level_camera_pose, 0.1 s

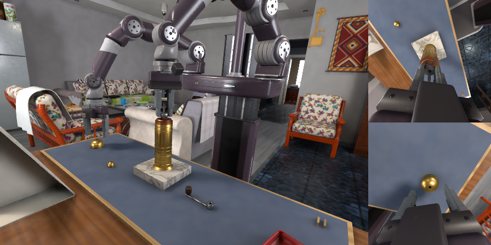R -371 268 795, 0 100 0, -99 0 14, 72. L -57 118 583, 0 100 1, 96 0 29, 26. Base. Camera 344, 1 25 97, 100 -5 0
R407567449500600500401500514072 L486529396500600501596500529026 B500500500

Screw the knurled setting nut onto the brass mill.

R407567449500600500401500515072 L486530395500600500598500480019
